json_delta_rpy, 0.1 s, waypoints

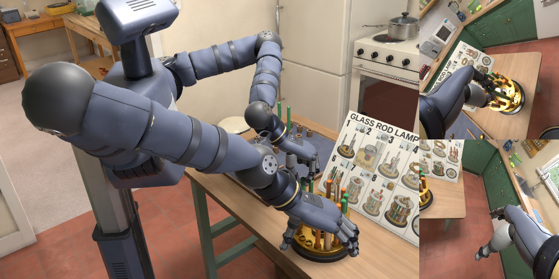R 413 -372 340, 0 0 -100, 100 0 0, 96, tips 15 -12 123, 21 106 124, 4 106 125, -13 107 122, -28 104 102. L 448 -45 249, 4 0 -100, -99 17 -4, 5, tips 15 -35 124, 24 -55 125, 6 -55 125, -10 -43 55, -22 -42 50. Base. Camera 287 -917 892, -8 87 -49, 99 3 -11

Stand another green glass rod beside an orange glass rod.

{"right": {"position": {"x": 0.2, "y": -0.1, "z": 0.1}}, "left": {"position": {"x": 0.4, "y": -0.1, "z": -17.4}, "rotation": {"roll": 0.0, "pitch": 0.2, "yaw": 0.7}, "grip": 0.00, "thumb": {"thumb_x": 1.1, "thumb_y": -12.7, "thumb_z": -3.4}, "index": {"index_x": -1.7, "index_y": 6.0, "index_z": -1.8}, "middle": {"middle_x": -0.3, "middle_y": 6.6, "middle_z": -3.0}, "ring": {"ring_x": -0.1, "ring_y": -0.3, "ring_z": -0.2}, "little": {"little_x": 0.8, "little_y": 0.9, "little_z": 0.8}}, "base": {"forward": 0.0, "left": 0.0, "turn_left": -0.1}}
